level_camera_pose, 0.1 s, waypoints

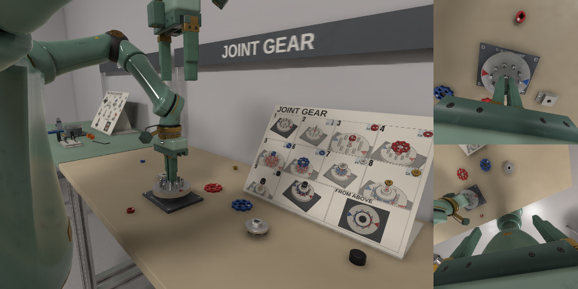R -73 -13 479, 0 100 0, 50 0 -86, 110. L -132 270 689, 0 100 0, -66 0 75, 7. Base. Camera 338, 0 24 97, 100 0 0
R482497370500600500550500414110 L467568422500600500434500575007 B500500500

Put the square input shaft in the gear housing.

L467569422500600500434500575000
